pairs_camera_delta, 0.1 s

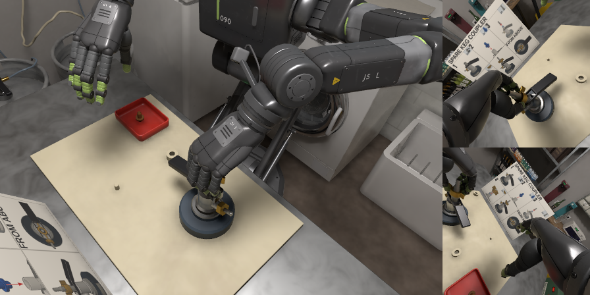R -200 -121 636, -16 73 67, -24 63 -74, 96, tips 15 -12 123, 21 106 124, 4 106 126, -13 107 122, -28 104 102. L -17 50 599, -7 65 76, 87 -32 36, 19, tips 17 -28 124, 21 -66 126, 4 -59 124, -12 -57 122, -27 -59 109. Base. Camera 1528, 8 -65 -76

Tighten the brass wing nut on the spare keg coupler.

R: position x=+0 y=+0 z=+0 thumb thumb_x=+0 thumb_y=+0 thumb_z=+1 index index_x=+0 index_y=+0 index_z=+1 middle middle_x=+0 middle_y=+0 middle_z=+0 ring ring_x=+0 ring_y=+1 ring_z=+0 little little_x=+0 little_y=+0 little_z=+0 | L: position x=-1 y=+0 z=+1 rotation rx=-0.9 ry=+8.4 rz=+9.9 grip=-14 thumb thumb_x=+0 thumb_y=-23 thumb_z=-8 index index_x=-1 index_y=+19 index_z=-7 middle middle_x=+1 middle_y=+3 middle_z=-1 ring ring_x=+0 ring_y=+0 ring_z=+0 little little_x=+0 little_y=+0 little_z=+0 | base forward=+0 left=+0 turn_left=+0.0
